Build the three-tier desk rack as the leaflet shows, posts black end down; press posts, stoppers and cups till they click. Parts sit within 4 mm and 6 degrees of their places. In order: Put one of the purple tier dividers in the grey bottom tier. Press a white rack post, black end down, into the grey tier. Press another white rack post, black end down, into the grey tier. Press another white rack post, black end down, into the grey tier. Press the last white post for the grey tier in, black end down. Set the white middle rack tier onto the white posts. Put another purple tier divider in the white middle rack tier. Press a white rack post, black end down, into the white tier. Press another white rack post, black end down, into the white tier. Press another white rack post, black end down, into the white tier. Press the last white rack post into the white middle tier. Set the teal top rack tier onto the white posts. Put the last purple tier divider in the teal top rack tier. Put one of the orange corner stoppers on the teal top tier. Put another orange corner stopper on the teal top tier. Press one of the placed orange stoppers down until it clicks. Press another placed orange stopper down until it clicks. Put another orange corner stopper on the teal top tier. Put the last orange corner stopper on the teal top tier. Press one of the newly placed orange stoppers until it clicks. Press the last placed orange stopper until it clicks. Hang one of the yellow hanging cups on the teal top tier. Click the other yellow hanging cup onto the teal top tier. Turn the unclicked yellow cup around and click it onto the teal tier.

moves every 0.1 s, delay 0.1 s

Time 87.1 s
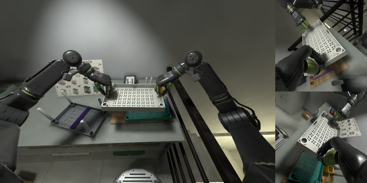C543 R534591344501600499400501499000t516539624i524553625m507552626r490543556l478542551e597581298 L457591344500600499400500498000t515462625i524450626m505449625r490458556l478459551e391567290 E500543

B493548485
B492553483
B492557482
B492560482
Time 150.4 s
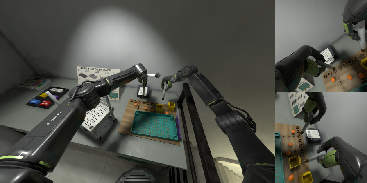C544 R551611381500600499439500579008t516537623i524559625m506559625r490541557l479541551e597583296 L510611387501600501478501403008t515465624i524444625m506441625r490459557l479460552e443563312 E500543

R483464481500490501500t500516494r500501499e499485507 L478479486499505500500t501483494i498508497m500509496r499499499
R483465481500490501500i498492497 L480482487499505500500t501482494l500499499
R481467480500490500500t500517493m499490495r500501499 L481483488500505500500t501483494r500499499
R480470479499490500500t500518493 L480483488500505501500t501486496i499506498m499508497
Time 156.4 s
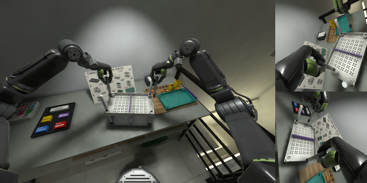C543 R528580359500600499412500547008t516536624i523559625m507559625r490543556l478541551e593573303 L457580358501600499441500420009t515466624i523444625m506441625r490457556l478458551e390556290 E500543

Lt500493498 B498508496
hold
L502499500
hold
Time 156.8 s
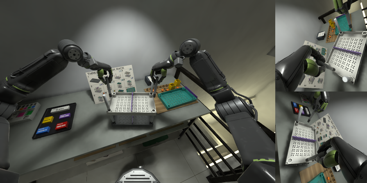C543 R528580359500600499412500547008t516536624i523559625m507559625r490543556l478541551e593573304 L457580359501600499441500420009t515466624i523444625m506441625r490457556l478458551e391556290 E500543

Rt501518493i499492497
hold
hold
hold
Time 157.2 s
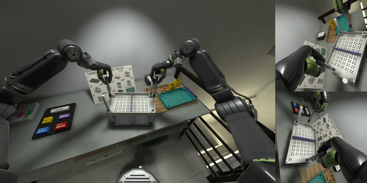C543 R528579359499600499412500547008t516536624i524558625m507559625r490543556l478541551e592573304 L457580358501600499441500420009t515466624i523444625m506441625r490457556l478458551e390556289 E500543

hold
hold
R502501494501500502500 L499501500502500499500
R504504488503500504500 L496503502504500497500
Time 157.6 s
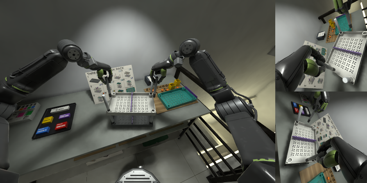C543 R528580359499600499412500547008t516536624i524558625m507559625r490543556l478541551e593574303 L457580358501600500441500420009t515466624i523444625m506441625r490457556l478458551e390556289 E500543

R507508479505501508500 L492507505507501493500
R510511471507501511500 L490511508510501491500
R512514465508500513500 L489514510511501490500
R512515463508500514500 L488515511512501489500
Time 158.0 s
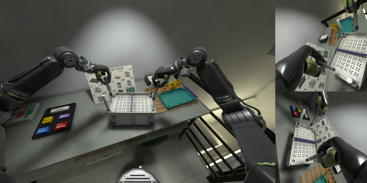C543 R531584349486599508413484547008t516536624i524558625m507559625r490543556l478541551e606585290 L453584362511599511440516421009t515466624i523444625m506441625r490457556l478458551e385562282 E500543

R512515465508501513500 L488514511512500489500
R511514469507501512500 L489513510511500490500
R508510477505500509500 L491510507508500493500
R505506485503500506500 L493507504505500496500
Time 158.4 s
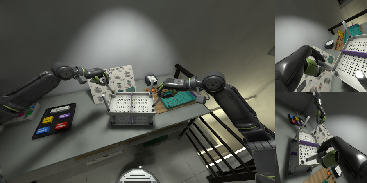C543 R535590336468593519419463545008t516536624i524558625m507559625r490543556l478541551e617593270 L449590368526593527444537426009t515466624i523444625m506441625r490457556l478458551e380569275 E500543

R503503492 L497502502503500498500
L499500500501500499500
hold
Rt502518493i498493498m498488494
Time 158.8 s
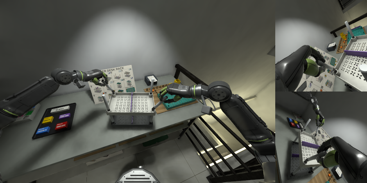C543 R536591333465591521420459544008t516536624i524558625m507559625r490543556l478541551e618594267 L448591369529591530445541427009t515466624i523444625m506441625r490457556l478458551e380569274 E500543

R500499499 L501500498
R500503498501500500500 L500504498
R500507498502500500500 L499508498500501499500
R500506498 L499507498
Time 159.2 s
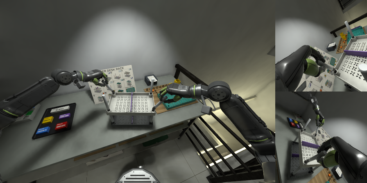C543 R536592333465591522420459544007t517536623i523559625m505559624r490543556l478541551e618594265 L448593369529591530445541427009t515466624i523444625m506441625r490457556l478458551e380570274 E500543

R500504498 L499504498
R502502497 L499501497
R504501496 L498500496
R505501496 L497499495
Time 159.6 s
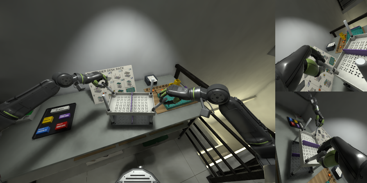C543 R536594333465591523420458543007t517536623i523559625m505558624r490543556l478541551e619595264 L447595368530591530445542428009t515466624i523444625m506441625r490457556l478458551e379571273 E500543

R504500497500500499500t499518493i499491497 L498499495499500501500
R496498501497500494500 L504498502495500504500
R488496506494500488500 L509497511490500508500
R482495511492500485500 L513496517487499510500
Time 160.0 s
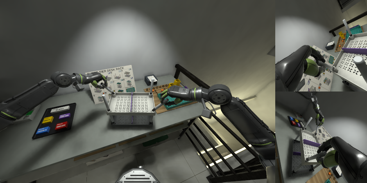C543 R536594333470593520418464544007t517536623i524559625m505558624r490543556l478541551e617593271 L447595369526593525443536426009t515466624i523444625m506441625r490457556l478458551e382569278 E500543

R480495512492500484500 L515497519485499511500
R479497511492500484500 L516498519485499512500t501491497i499504498
R480499509492500485500t499517494i498492497m501490495 L515500516487500511500t501492498i500503498
R487503504495500490500 L510502509493500507500t501491497i500504498
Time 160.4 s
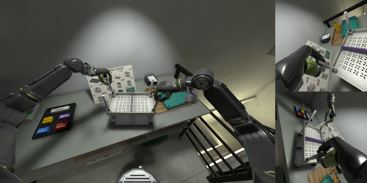C543 R528594337493600507412491547007t517536623i524559625m505558624r490543556l478541551e604587290 L453595376510599503440509420008t515466624i523444625m506441625r490457556l478458551e396564294 E500543

R494505500 L504504502498500503500
R498506498 L501505498i499504499
R499506498 L500507498t501489497i498505498m500507497
R500506499t498516494i498494498m499490495 L500507499t501485496i498506498m500508497
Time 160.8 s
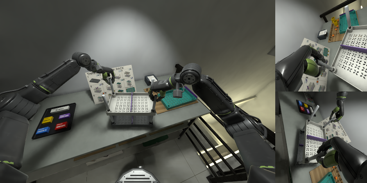C543 R526595338500600505412497547008t517536624i524558625m506559624r490543556l478541551e602587292 L454596378506600500440503420008t515466624i524445625m506441625r490457556l478458551e398564296 E500543

L500506500t501482494i498507497m499509496
R500501499 L499502500
R500497499t500518493i499493497 L499498500t501484494
R500494500i499492497m500489495 L500495500m500508497
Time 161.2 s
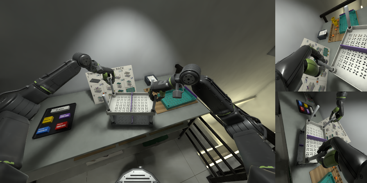C543 R526595339500600505412497547007t515536624i523559625m505559624r490543556l478541551e602587293 L454596378506600499440503420007t515465624i523445624m505442625r490457556l478458551e398564297 E500543

R500491499 L500492499e500494501
R500492497m500488494 L500492498t501491498i499504499m501506498
Rt500518493
hold
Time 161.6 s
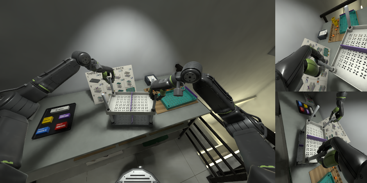C543 R525593338499600504412497547007t516536623i524558625m505559624r490543556l478541551e602586292 L454594377506600499440503420008t515466624i523444625m506441625r490457556l478458551e398562296 E500543

Lm500506497
Lt500492498i499503499m499505498
Lt500493498m499504498
R500499499 L500498499t500494498i500502499
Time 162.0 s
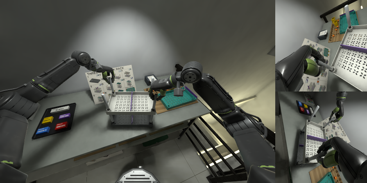C543 R526593338499600504412497547007t516537623i524558625m505559624r490543556l478541551e602586292 L454594378506600499440503420009t515466624i523444625m506441625r490457556l478458551e398562296 E500543

hold
R500499499
hold
Lt501492498i499503499
hold
R500501499 L501500500t501490497i499504499m500506498
R500506499 L501504500
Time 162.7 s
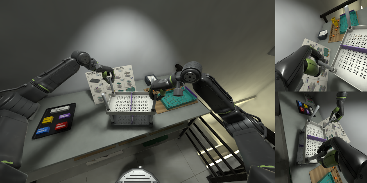C543 R525594338499600505412497547007t516536623i524558625m505559624r490543556l478541551e602586292 L454594378506600499440503420008t515466624i524444625m505441625r490457556l478458551e398562296 E500543

R500507499 L500506499t500491498
R500503499 L500503499
hold
Lt500493498i499503499m500505498
